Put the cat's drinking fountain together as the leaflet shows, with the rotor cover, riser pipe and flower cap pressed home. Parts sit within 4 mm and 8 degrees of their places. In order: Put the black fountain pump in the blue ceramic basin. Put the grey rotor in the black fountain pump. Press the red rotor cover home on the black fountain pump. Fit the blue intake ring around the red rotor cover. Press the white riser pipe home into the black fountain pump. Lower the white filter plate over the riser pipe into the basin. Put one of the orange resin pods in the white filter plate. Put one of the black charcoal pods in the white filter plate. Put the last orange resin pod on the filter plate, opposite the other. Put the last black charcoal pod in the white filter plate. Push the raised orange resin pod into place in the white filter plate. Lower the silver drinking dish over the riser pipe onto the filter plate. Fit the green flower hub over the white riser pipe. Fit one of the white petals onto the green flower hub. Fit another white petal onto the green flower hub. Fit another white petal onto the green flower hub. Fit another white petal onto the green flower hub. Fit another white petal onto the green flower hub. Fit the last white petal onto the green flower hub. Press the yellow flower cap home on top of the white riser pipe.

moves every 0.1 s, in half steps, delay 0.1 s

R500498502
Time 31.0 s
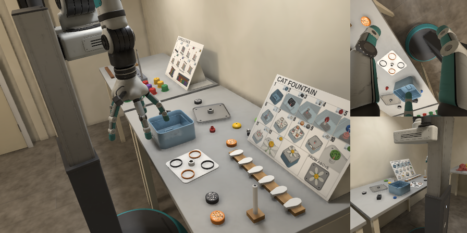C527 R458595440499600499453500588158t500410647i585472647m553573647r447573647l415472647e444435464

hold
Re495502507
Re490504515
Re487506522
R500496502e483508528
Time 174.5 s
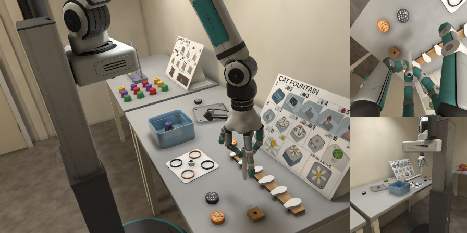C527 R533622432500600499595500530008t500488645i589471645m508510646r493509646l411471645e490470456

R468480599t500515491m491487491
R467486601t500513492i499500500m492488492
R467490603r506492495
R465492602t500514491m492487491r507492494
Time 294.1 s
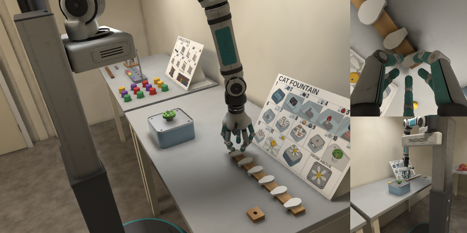C527 R540656486500600500463500593042t500471647i528491646m517524647r483524646l472491646e513495487

hold
Ri504499500l497499500
Ri507498502l494498502
Rl494498502
Ri507498502l494498502
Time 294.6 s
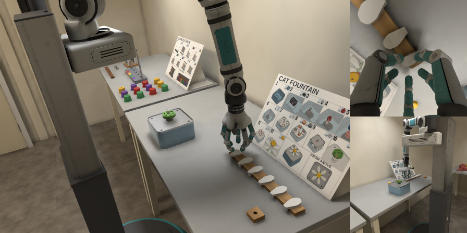C527 R540656486500600500463500593042t500471647i533489648m517524647r483524646l468490648e513495487

Ri507498502l493498502
Ri507498501l493498501
Ri507498501l493498501
Ri507498501l493498501
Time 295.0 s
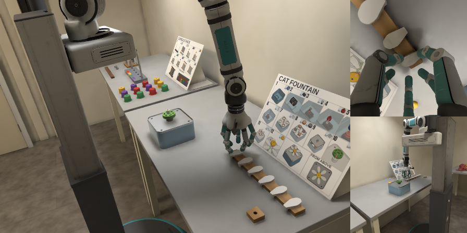C527 R540656486500600500463500593042t500471647i541487649m517524647r483524646l460487649e513495487

Ri507498501l493498501
Ri507498501l493498501
Ri507498501l493497501
Ri507498500l493497500
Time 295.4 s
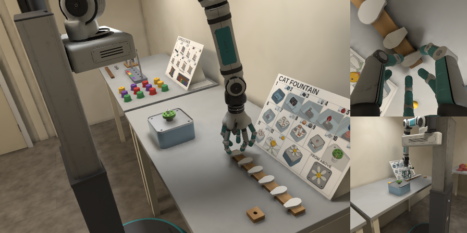C527 R540656486500600500463500593042t500471647i548485650m517524647r483524646l453485650e513495487

R500500500i507497500l493497500
R498506499i507497500l493498500
R496512499i507497500l493498500
R497518497i507498500l493498500
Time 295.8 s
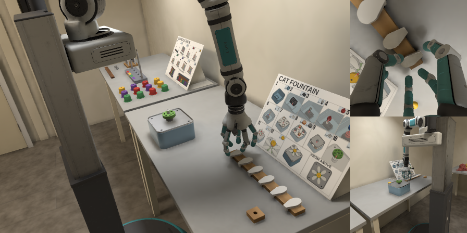C527 R540657485500600500463500593042t500470647i557481651m517524647r483524646l444482651e513496486

R496522499i507498499l493498499
R496520499i507498499l493498499
R498514499i507498499l493498499
R498512499i507498499l493498499
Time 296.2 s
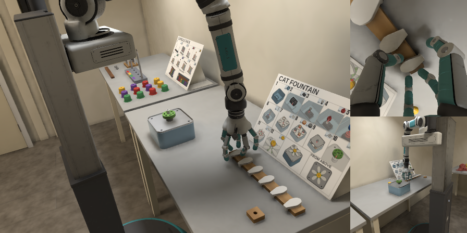C527 R540662485500600500463500593042t500470647i565479650m517524647r483524646l436479650e514501486

R500508500i507498499l493498499
R498504499i507498499l493498499
Ri507498498l494498499
Ri507498498l495498499
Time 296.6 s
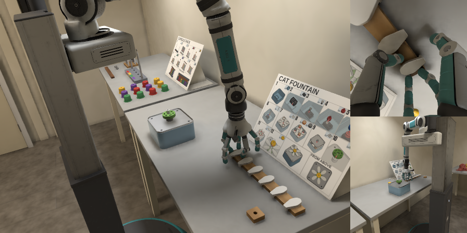C527 R540663485500600500463500593042t500471647i573477649m517524646r483524646l429477649e514502486

Ri507498498l496498499
Rt500504501i507498498m499497501r502497501
Ri507498498l498499500
Ri507498498l498500500
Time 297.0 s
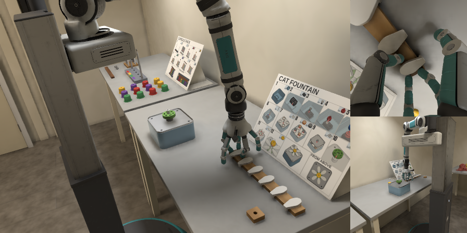C527 R540663485500600500463500593039t500473648i582474646m516522647r484522647l424475648e514502486

Ri507497498m499497501r502497500l498500500
Ri507497497m499497500r502497499l498499500
Ri507498497m499497500l498499500
R500502500500500500500
